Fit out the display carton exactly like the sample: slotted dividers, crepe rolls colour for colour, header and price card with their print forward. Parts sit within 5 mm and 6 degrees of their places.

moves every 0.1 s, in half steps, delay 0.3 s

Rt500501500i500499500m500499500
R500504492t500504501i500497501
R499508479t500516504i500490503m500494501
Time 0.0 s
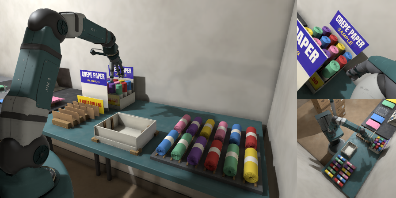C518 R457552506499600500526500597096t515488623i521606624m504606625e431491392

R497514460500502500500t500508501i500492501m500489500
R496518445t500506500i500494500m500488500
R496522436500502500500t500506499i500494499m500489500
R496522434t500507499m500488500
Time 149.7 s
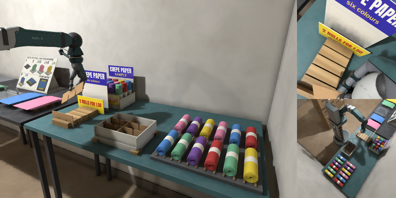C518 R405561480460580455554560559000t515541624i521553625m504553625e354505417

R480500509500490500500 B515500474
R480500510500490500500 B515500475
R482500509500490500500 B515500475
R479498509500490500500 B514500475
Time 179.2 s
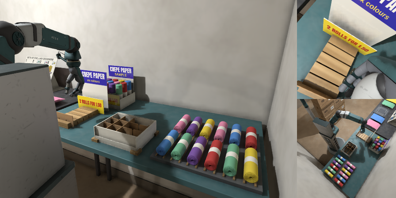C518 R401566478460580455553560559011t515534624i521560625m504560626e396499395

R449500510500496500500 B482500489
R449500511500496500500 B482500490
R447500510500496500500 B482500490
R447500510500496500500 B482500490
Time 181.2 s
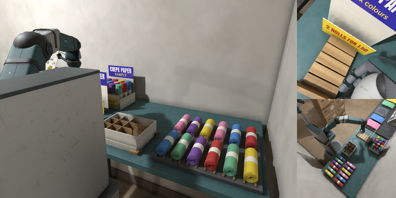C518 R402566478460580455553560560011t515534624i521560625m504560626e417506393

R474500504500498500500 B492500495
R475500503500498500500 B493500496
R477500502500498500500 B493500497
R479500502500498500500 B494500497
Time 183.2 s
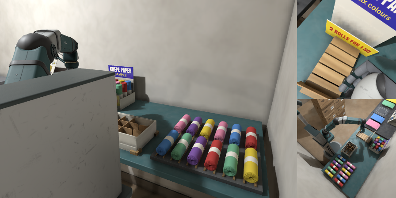C518 R400567478460582460552557564011t515534624i521560625m504560626e421507391

R488512492533502506500
R488512492533500506500
R490512491531500507500
R490514491531502507500
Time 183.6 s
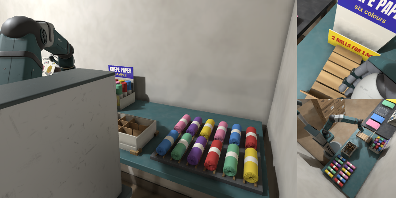C518 R397570477456587479551543574011t515534624i521560625m504560626e422497379

R490514491531502507500
R488514492531502507500
R488514492532500509500
R488516492532500509500
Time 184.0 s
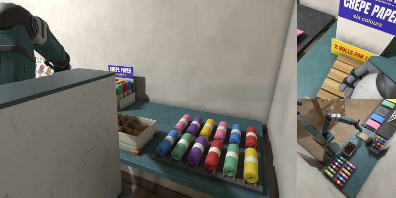C518 R394572476452588499550528582011t515534624i521560625m504560626e422491369

R488520492530500510500
R488522492530500510500
R490532491530500510500
R490540491525500509500
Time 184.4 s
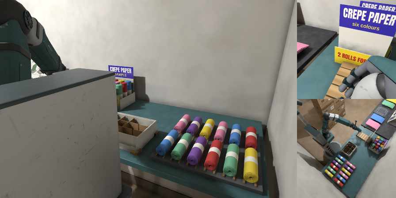C518 R392575475447583519549512587011t515534624i521560625m504560626e423488362

R493540494515500505500
R497530499
R500516500
hold
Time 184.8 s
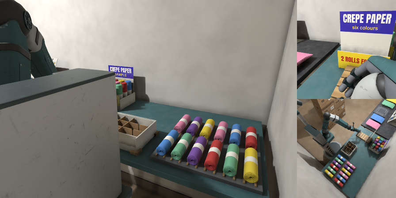C518 R389582473442574534549498587011t515534624i521560625m504560626e422489363

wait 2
R500502500
R500506500
R502510499
R502512499
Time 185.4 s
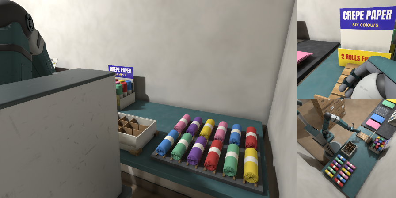C518 R389585473442574535549497587011t515534624i521560625m504560626e422490365

R500512500
R501512502
R501512502
R500510500
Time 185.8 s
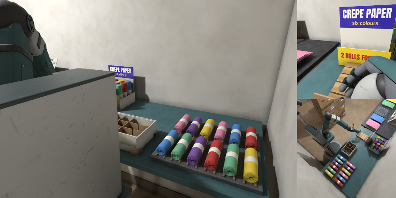C518 R390587473442574535549497587011t515534624i521560625m504560626e422490366

R499510498
R502512499
R502512499
R500508500
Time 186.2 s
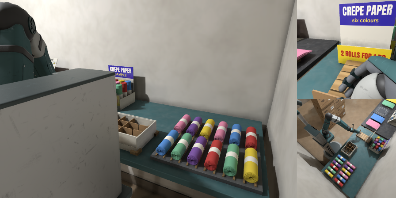C518 R390589473442574535549497587011t515534624i521560625m504560626e421491368

hold
hold
R500500500
hold
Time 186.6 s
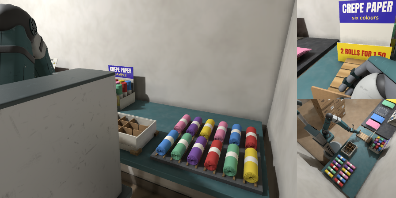C518 R390591473442574535549497587011t515534624i521560625m504560626e421492369

Rt500505500i500495500m500494500
hold
Ri500495500m500494500
Rt500504500i500494500m500494499
Rt500504500i500495500
Rt501504499i500497499m501498499
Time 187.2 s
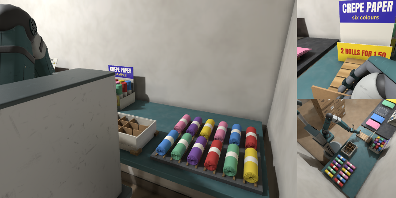C518 R390592473442574535549497587003t515538624i521556625m504555626e421492370

Rt501513495i499494497m501497498
Rt502520491i499490494m501494496
Rt502520491i499488494m500493496
R500498500t502519492i499487494m500492496
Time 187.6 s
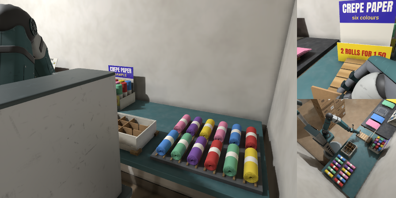C518 R390591473442574535549497587000t515538625i521553626m504553626e421492370

R500490500
R500480500
R500468500
R500460500
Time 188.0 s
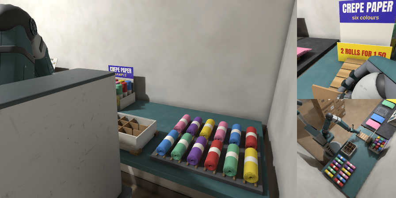C518 R390591473442574535549497587000t515541624i521553625m504553625e421492370

R500454500
R500454500
R500454500
R501454502498500501500
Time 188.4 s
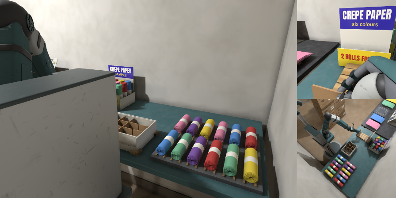C518 R390584473442574535549497587000t515541624i521553625m504553625e422490366

R504456505492500497500
R506460509485500495500
R506468510478500494500
R509474511473500492500
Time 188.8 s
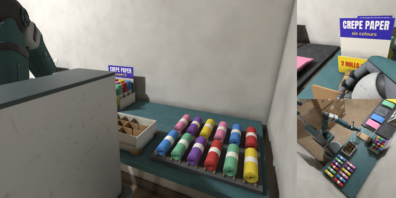C518 R390575473442574534549498587000t515541624i521553625m504553625e423487360

R510482513470500490500
R510486513473498492500
R510488513473498492500
R512488513471500492500
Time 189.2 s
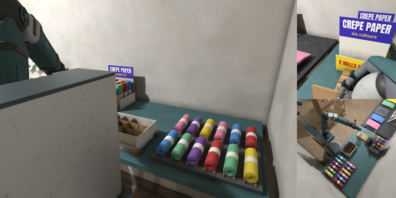C518 R392569475446582521549510587000t515541624i521553625m504553625e424487359

R512490513471500492500
R512492513471498492500
R512490513473498492500
R510490515472498494500
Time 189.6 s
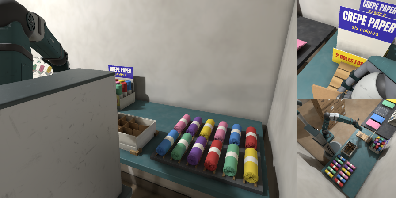C518 R394566477451587503550525583000t515541624i521553625m504553625e423489365

R510490513472498494500
R510492513472498494500
R510492513472498494500
R508492514472498494500
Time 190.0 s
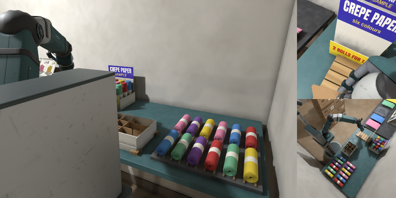C518 R396564479455588484550539577000t515541624i521553625m504553625e422494374

R508492514472498494500
R510492513473498496500
R506494510477498496500
R504496505486500497500
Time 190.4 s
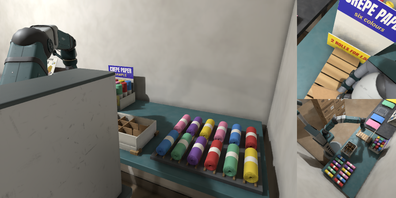C518 R398562481459585466551552569000t515541624i521553625m504553625e421503387

R501498502493500499500
hold
hold
hold
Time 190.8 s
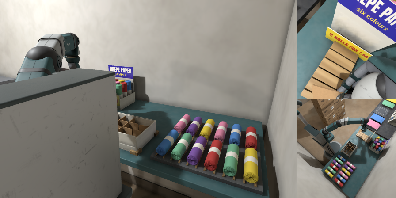C518 R400561483461580455552560561000t515541624i521553625m504553625e420516398

R501500497
R504500499
R508500499 B502500502
R510500498 B504500504
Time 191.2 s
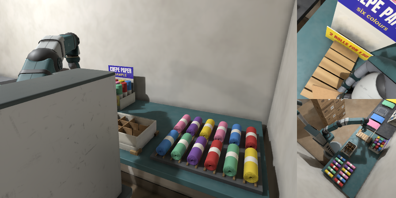C518 R400561483461580454552560561000t515541624i521553625m504553625e420518400

R512500497 B505500506
R516500496500502500500 B506500507
R525498497 B507500508
R529498497500502500500 B508500509
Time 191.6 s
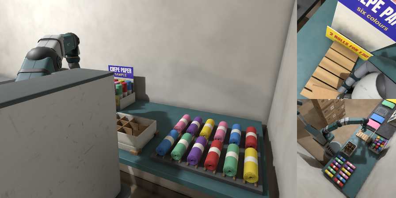C518 R400561482461580454551560561000t515541624i521553625m504553625e420517399

R535500495500504500500 B509500511
R538500494 B511500512
R543500495500504500500 B512500514
R547500496500504500500 B513500515
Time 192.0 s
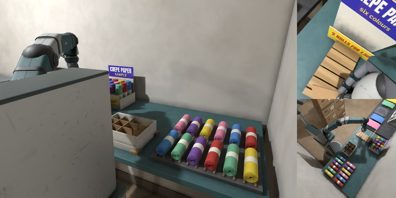C518 R398561482462580453551560562000t515541624i521553625m504553625e418515399

R551500495500504500500 B513500515
R555498495500506500500 B514500516
R560500496500506500500 B515500517
R561500496500506500500 B516500518
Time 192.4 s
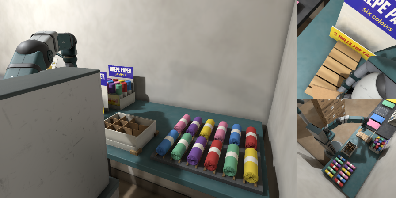C518 R397561482462580453550560562000t515541624i521553625m504553625e414512398

R565500496500506500500 B517500518
R567500496500506500500 B517500519
R569500496500506500500 B517500520
R571498495500508500500 B517500520
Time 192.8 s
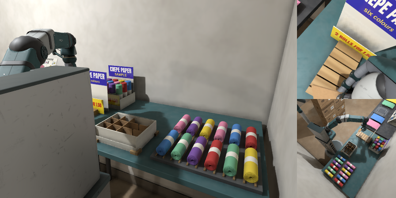C518 R396561482463580453550560562000t515541624i521553625m504553625e411509397

R573498495500508500500 B518500520
R573500496500506500500 B518500520
R573502497500506500500 B517500521
R573500497500508500500 B517500520
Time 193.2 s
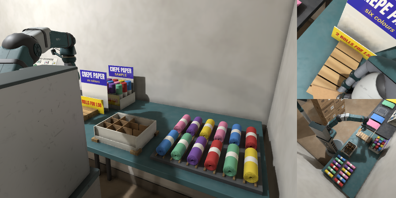C518 R395561482463580453550560562000t515541624i521553625m504553625e406507397

R572500496500508500500 B517500519
R572500497500508500500 B517500519
R572500496500508500500t501519492i499488495m501492496 B516500519
R570498497500506500500 B516500518
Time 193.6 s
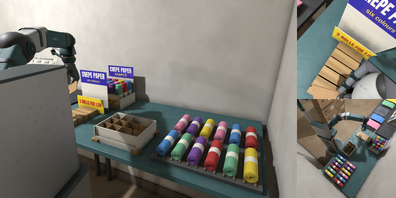C518 R395561482463580453549560563000t515541624i521553625m504553625e402506397

R566498496500506500500 B515500517
R562500498500506500500 B515500516
R560500497500508500500 B514500515
R558500497500506500500 B513500514
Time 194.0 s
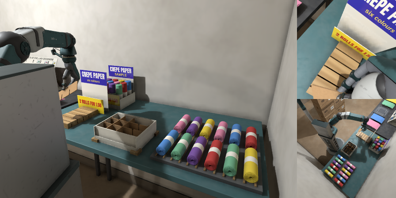C518 R396561482463580453549560563000t515541624i521553625m504553625e398506397

R554500498500506500500 B511500514
R550500497500506500500 B510500512
R546500498 B510500510
R542500498500504500500 B509500509
